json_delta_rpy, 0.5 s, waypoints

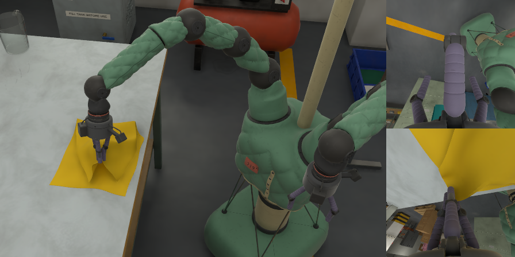R 676 -270 917, 22 23 -95, -66 -68 -32, 5. L 370 302 1046, 0 0 -100, 0 -100 0, 102. Camera 1048 570 2027, -46 -50 -73, -77 64 4

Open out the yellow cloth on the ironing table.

{"right": {"position": {"x": -70.3, "y": -69.8, "z": 126.9}, "rotation": {"roll": 27.2, "pitch": -23.5, "yaw": -7.0}, "grip": 0.06}, "left": {"position": {"x": -0.9, "y": -0.2, "z": 0.4}, "rotation": {"roll": 0.1, "pitch": -0.1, "yaw": 0.0}}}
